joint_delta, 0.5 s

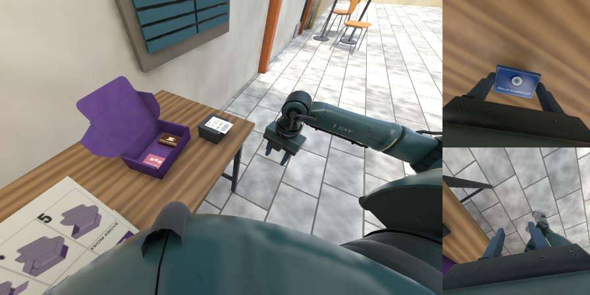R joints 46 62 -54 115 -110 94 -74, 395 -290 917, 1 0 -100, -86 -51 -1, 50. L joints 70 103 -111 68 -67 55 17, 167 722 852, 0 0 -100, 87 -49 0, 85. Torso joints 439. Base. Head -14 49. Camera 105 -19 1364, 64 -16 -75, -25 -97 0

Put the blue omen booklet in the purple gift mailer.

R499501500500500499499500 L486543596568428553531490
